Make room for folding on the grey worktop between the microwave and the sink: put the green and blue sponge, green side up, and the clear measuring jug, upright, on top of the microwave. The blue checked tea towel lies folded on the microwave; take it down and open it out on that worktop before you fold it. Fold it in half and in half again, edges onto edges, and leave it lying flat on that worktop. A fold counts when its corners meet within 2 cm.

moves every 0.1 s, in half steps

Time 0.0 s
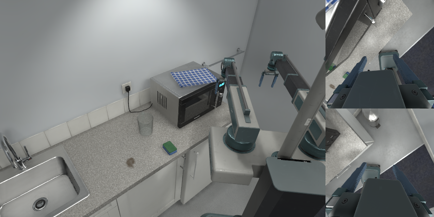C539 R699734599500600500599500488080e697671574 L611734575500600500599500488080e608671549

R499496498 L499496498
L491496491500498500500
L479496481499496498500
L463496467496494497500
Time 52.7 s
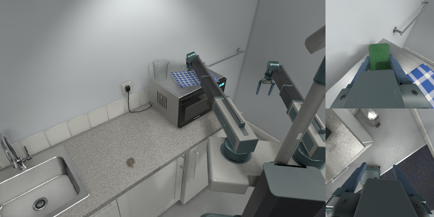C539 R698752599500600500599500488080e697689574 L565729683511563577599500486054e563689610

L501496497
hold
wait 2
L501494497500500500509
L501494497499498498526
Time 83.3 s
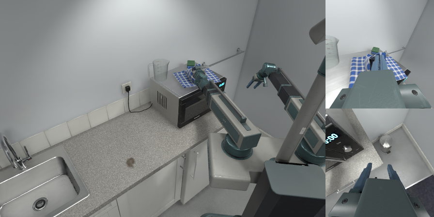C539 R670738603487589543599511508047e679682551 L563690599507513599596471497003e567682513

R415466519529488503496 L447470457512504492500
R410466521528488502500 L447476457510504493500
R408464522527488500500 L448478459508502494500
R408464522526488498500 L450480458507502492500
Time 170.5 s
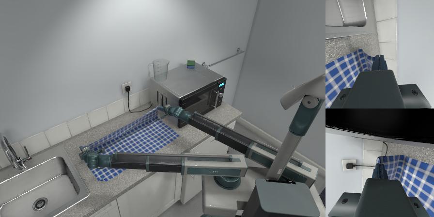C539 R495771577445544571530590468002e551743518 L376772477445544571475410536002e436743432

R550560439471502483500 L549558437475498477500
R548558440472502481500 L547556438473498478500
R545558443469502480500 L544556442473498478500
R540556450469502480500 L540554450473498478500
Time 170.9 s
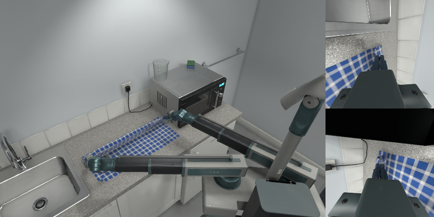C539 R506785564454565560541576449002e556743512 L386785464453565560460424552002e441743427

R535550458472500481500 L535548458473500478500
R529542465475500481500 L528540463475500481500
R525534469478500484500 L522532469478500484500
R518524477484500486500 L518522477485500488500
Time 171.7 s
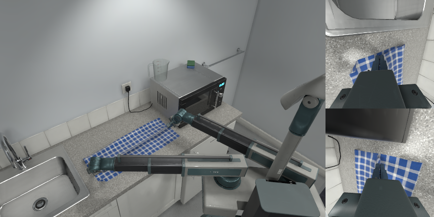C539 R514797554468585542553553434002e555743513 L394797454468585542447447567002e440743428

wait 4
L501496502
hold
hold
hold
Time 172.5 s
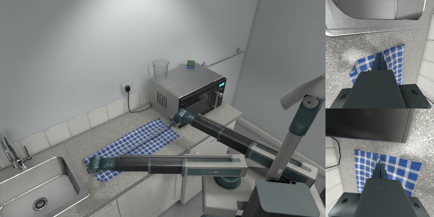C539 R514797554468585542553553434002e555743513 L394797455468585542447447567002e440743428

R508500494497500499500 L506498495499500498500
R516502487496500497500 L513502491496500497500
R524506481493500495500 L521504485494500496500
R530508476492500493500 L526506480490500494500
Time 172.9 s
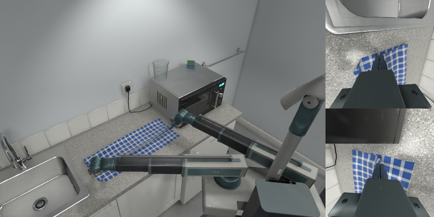C539 R516798551469587539554550432002e556744512 L396798453469587539446450568002e441744428

R533510472489502492500 L527508477489500492500
R531510473489502492500 L527508477489500492500
R525506478492500493500 L522504482493500495500
R519502484495500494500 L516500487495500496500
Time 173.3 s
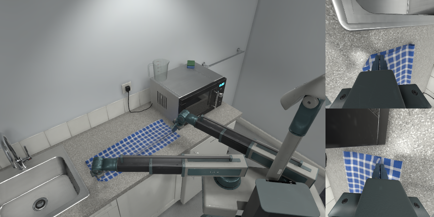C539 R523801546475591533556542429002e559744510 L402801448474591533444458572002e444744428

R512500492496500497500
hold
hold
L502496499
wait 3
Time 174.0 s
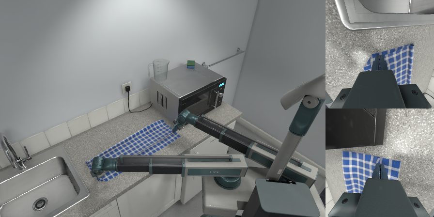C539 R524801545476592532557540428002e560743510 L402801448475591532443459572002e444743427

R504498495 L504498495
R509498491 L507498492497500499500
R515498486497500499500 L510498488
R519500484496500497510 L512496485497500499505
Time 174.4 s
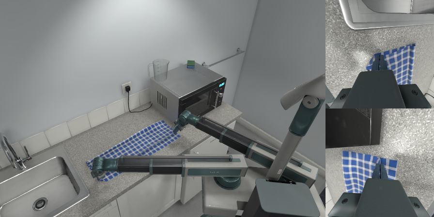C539 R526801543476592531557539428002e561743509 L404802446476592531443461572002e444743427

R518500486496500497506 L512498485497500499500
R512498489499500498518 L510498488499500498518
R508498494 L505496493
R504498495500500500533 L504496495500500500518
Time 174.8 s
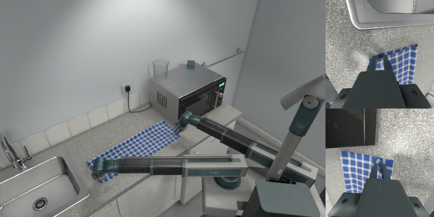C539 R528802541477592531557538427012e563743507 L405802444477592530443462573027e446743425

R503498496
R504496498500500500529 L504496498500500500508
hold
R502496499
L502494499
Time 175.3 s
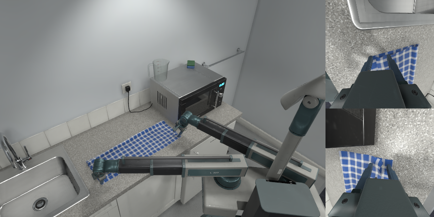C539 R528802541477592531557538427042e563743507 L406802443477592530443462573042e446743425

hold
L504494498501500502500
R504494498501500502500 L504494498
R504490495505500506500 L506490495506500504500
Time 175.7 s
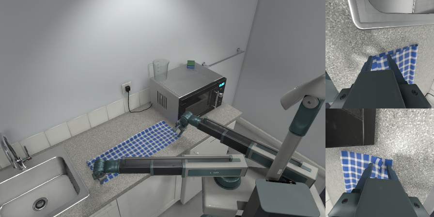C539 R528801541476592531557540428042e564743506 L406802443476592531443461572042e447743425

R506486495511500508500 L508484489511500508500
R505478493517500511500 L510476488515500512500
R505470493522500516500 L510468488520500517500
R506464495523500518500 L509462491523500518500
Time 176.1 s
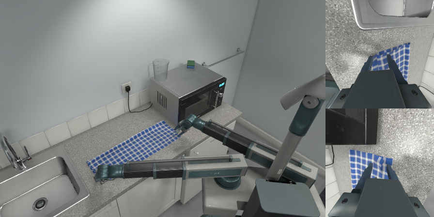C539 R529796539467584543552554434042e569743499 L408797441467584542448446566042e453743417

R504460495523500518500 L506458495524500517500
R503466496519500515500 L503464496519500515500
R503474496514498511500 L503474496513500512500
R502484499 L504484498
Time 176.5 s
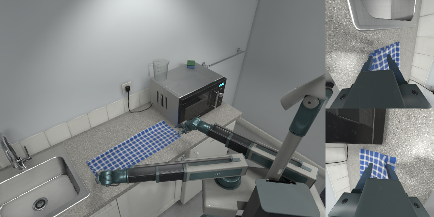C539 R530791538460575552547566441042e576743492 L408791440459575552454434559042e459743411

hold
hold
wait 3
R498500501502494495500 L503498505496508505497
R493504499504484487495 L503502510488516508494
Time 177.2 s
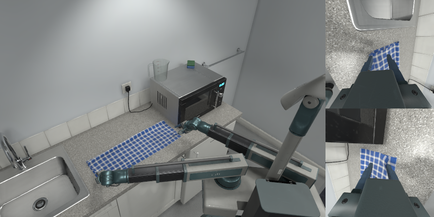C539 R529791539459575552549566443042e576743492 L408791440459575552456434561042e459743411

R485508497509472478500 L503506514480528514500
R479510495511462469490 L503508519474538520490
R477512494511456465500 L502510521471544522500
R477514494511454465486 L503512523470546520496
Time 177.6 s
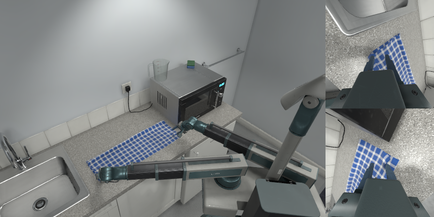C539 R525793538462579548575557465031e570743494 L408793444463579548484443580032e458743416

R476512492511452465500 L503512523470548520500
R474512493511452465496 L504510521470548520495
R475512495510452468500 L504510521472548519500
R478510496509452469500 L504510521473548518500
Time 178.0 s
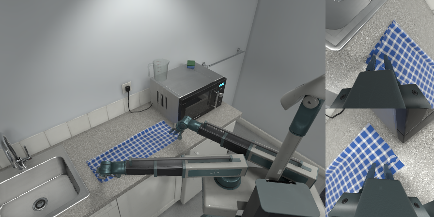C539 R519797536467584542593536500024e561743496 L409797449467584542522463590023e455743423

R482510496507452470500 L503508519474548515500
R482510496506456472500 L504508516475544513500
R485510497503458476500 L503508514476542510500
R487510497502458477500 L504508512478542509500
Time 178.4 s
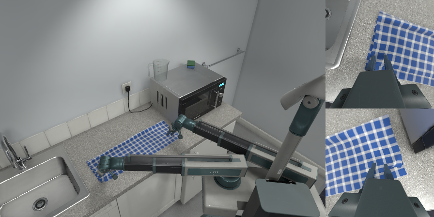C539 R515800535472589536593515534024e554744500 L409800453472589536556484582023e452744430

R489508501502460477500 L503506510479540508500
R489506501501464479500 L502506508481536507500
R493504499502472486500 L504502507485528505500
R496502497500480491500 L503500505490518503500
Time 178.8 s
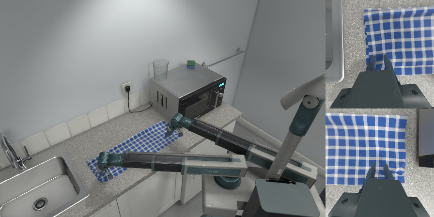C539 R512802536477592530581501558024e548744503 L409802455477592530576498565023e450744435

R499498498500490496500 L503498501496510500500
hold
hold
L502494499
hold
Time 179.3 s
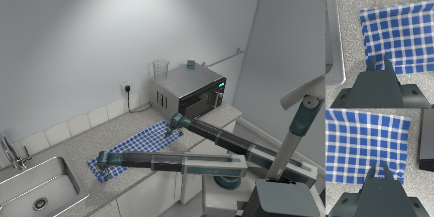C539 R512802535478593529579499562024e548744504 L409802455478593529579500561023e449744436

R502500499496500497500 L502498499497500499500
R502502499494500496500 L502500499494500496500
R500504500493500495500 L500502500492500493500
R500504500491500491500 L502504499489500492500
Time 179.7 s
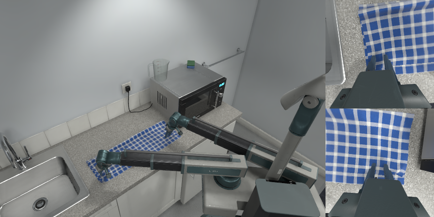C539 R512803535480595526579499562024e546744506 L409803455481595526579500561023e447744437

R503504501489500492500 L503502501490500494500
R503504501490500494500 L503502501492500493497
R502500499494500496500 L502498499494500496509
R502498499496500497497 L502498499496500497500
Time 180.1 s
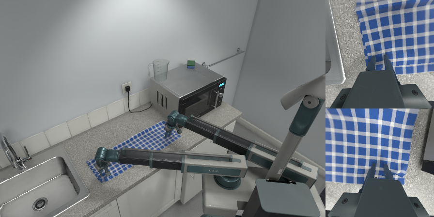C539 R512804535485597520579500562024e543743510 L409804455485597519579500561023e444743441

R502498499499500498496
R500498500500500500508
hold
hold
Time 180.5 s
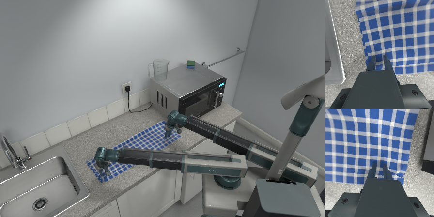C539 R512804535486597519579500562021e542743510 L409805455485597519579500561022e444743441

hold
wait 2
L499496498503498501500
L499494498505498502500
L502492499506500504500
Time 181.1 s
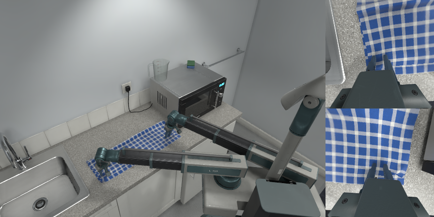C539 R512805535486597519579500562021e542744510 L409804455484597520579500562022e444744440

L502492499505500506500
R504498498 L503492496504500503500
R504498495 L504494494
R508498489 L506496490
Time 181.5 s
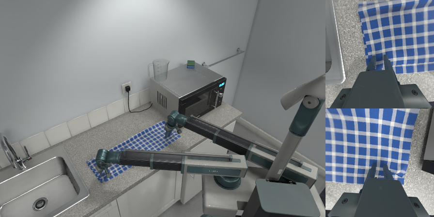C539 R512805535485597519579500562021e543744510 L409804455482596523579500562022e446744438

R510498484 L510496488
R510498484 L510494488
R509498487 L510494488501500502500
R509498487 L508496489
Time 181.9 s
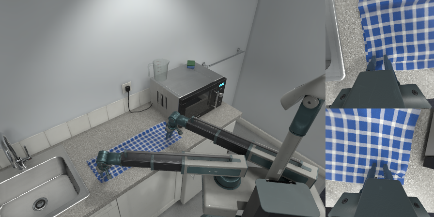C539 R513805532485597519579500562022e544743507 L411804452482596523579500562022e448743436

R508498489 L504496491
L502496495
L502496499
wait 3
R503494496504500503500 L502494499501500502500
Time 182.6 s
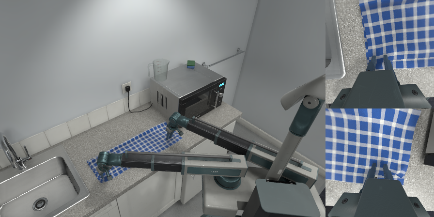C539 R514805531485597519579500562022e545744506 L412804451482596523579500562022e449744435

R503490496507500505500 L502492499504500503500
R501488497511500508500 L502490499506500504500
R501486497512500510506 L502488499507500505506
R504488495508500507500 L502490499
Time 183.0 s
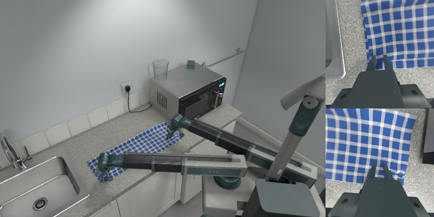C539 R514803531480594526579500562022e549744501 L412803451479594527579500562022e450744433

R505492493504500503514 L499492498501500502513
R504494491 L496494497
R506496490 L496494497
R507496492
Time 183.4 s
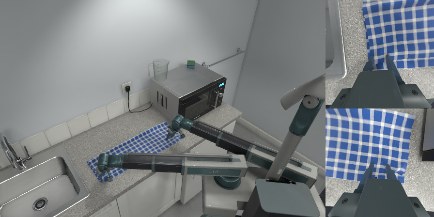C539 R515802529479594528579500562036e550743499 L411803450479594528579500562035e450743432

L499496498
R502498499499500498500
R500500500496500497500 L502498499496500497500
R502502499493500495500 L503502501493500495500
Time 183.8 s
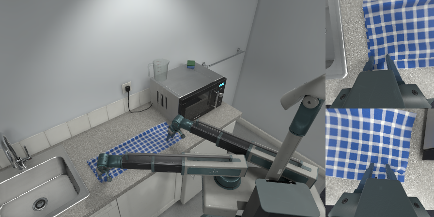C539 R515803529480594527579499562036e550743499 L411803450479594527579500562035e449743433

R503504501492500493500 L501504502490500494500
R501504502493500495500 L502502499493500495500
R502502499494500496500 L502500499495500496500
hold
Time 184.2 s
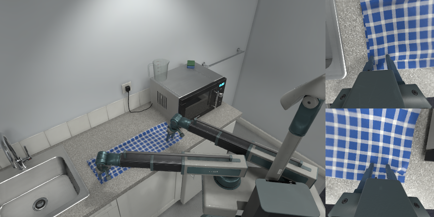C539 R515804529484596521579499562036e547744502 L411804450483596521579500562035e447744436

R502496499
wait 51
R502496499500500500490 L502496499500500500492
R502496499500500500490 L502496499500498500500
R502496499500502500490 L502496499500498500490
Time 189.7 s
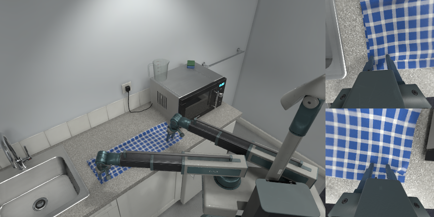C539 R515804529484596521579500562036e547744502 L411804450484596521579500562035e447744436

L502496499502498499500
R500496500500502500490 L502496499502498499490
R501496502498502501490 L502496499500498500490
R503496501498502501490 L502496499500498500491
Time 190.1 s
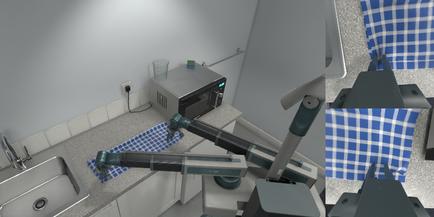C539 R515804529484596521580500560026e547744503 L410804450483596521578500563016e447744436

R502496499500502500500 L503496501502498499492
R502496499501502502500 L502496499502498499495
R502496499501502502492
R502496499500502500492 L502496499500498500500
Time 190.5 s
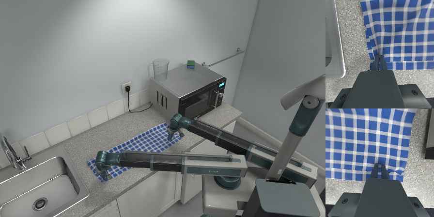C539 R516804529484596521581501559005e547744502 L411804451484596521577499564003e446744436

R502496499500502500495
L502496499500498500500
hold
R502496499501502502500 L501494497503498501500
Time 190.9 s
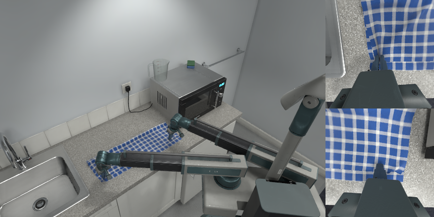C539 R516804529484596522581500558000e547744502 L411804451484596521576499565003e447744436

R501492497505502504500 L503490496507498505500
R503488496511500508500 L503486496511500508500
R504482495515500512500 L505482497514500511500
R505480497515500512500 L505480497515500512500
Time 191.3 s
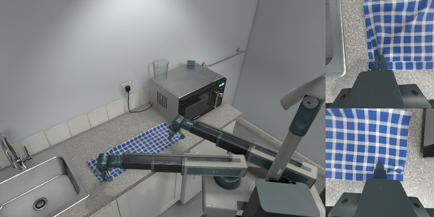C539 R516802528479593528582501558000e551744498 L411803450479594528576498565003e450744432

R505482497512500510500 L504480495513500512500
R504488498508500507500 L503486496508500507500
R502492499 L502492499
hold
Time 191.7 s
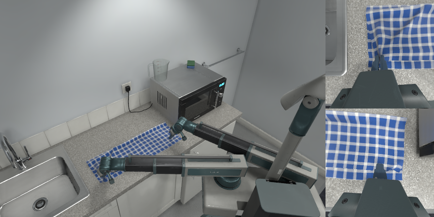C539 R516800528474590534582502558000e555744494 L411801449473590534576498565003e454744428

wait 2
R502496499500500500511
R508494503503502501500
R514492506505504502530
R521488510507504501500
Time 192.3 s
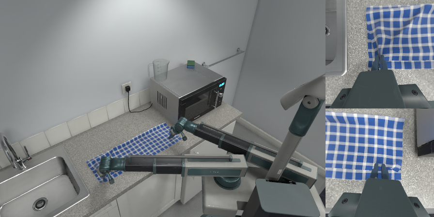C539 R517800529474589536582501557016e556744493 L411801449473590534576498565003e454744428

R524488512508506503526
R524488512508508503500
R524492512505510502500
R522498511500514500500
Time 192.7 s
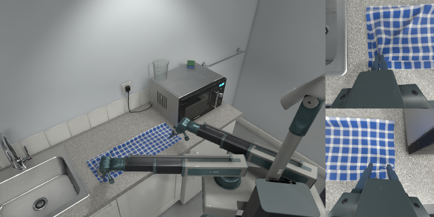C539 R522798531474587542585500553042e560743492 L411800449474590534576498565003e454743428

R519502511496516497500
R512508505491512496500
R508512503487506493500
R504514500485502492500
